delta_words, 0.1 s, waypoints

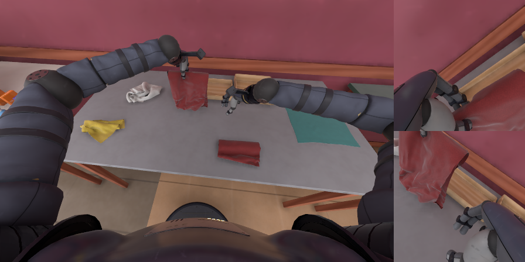R 138 435 440, -22 98 3, -15 -7 99, 34, tips 15 22 125, 24 71 125, 6 72 126, -10 40 66, -21 39 60. L -58 349 595, 3 97 24, -11 24 -96, 14, tips 14 -22 125, 25 -51 126, 6 -52 126, -10 -43 56, -22 -42 51. Base. Head 0 54. Camera 582, 0 81 58, 100 0 0

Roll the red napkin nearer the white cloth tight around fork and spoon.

R left 1 near 1 tipaway 0 close 1t500499500i501500501m500500500r500500500l499500499 L left 1 down 6 near 8 tipaway 0 close 14t502482496i498506498m500507496r500500500l501501501
